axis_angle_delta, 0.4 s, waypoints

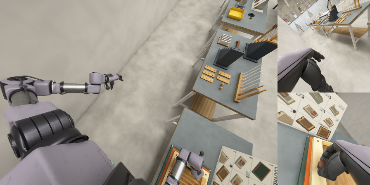R 314 -433 59, 3 2 -100, -30 -95 -2, 22, tips 15 27 124, 22 64 126, 5 64 125, -12 43 56, -28 40 51. L 362 438 260, 0 0 -100, -100 0 0, 96, tips 15 12 123, 26 -105 124, 5 -106 125, -16 -106 122, -40 -102 103. Base. Camera 204 40 954, 30 27 -92, 67 -74 0

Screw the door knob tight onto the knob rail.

right position: -0.1 -0.1 -0.1; rotation: 0.01 0.03 -1.00 47.1; gripper: 0.8; thumb: 0.2 2.3 -0.7; index: -0.1 -1.3 -0.4; middle: 0.0 -1.0 -0.3; ring: 0.0 0.0 0.0; little: 0.0 0.0 0.1
left position: 0.0 0.0 0.0; rotation: -0.67 0.74 -0.06 0.1
base: 0.0 0.0 0.0
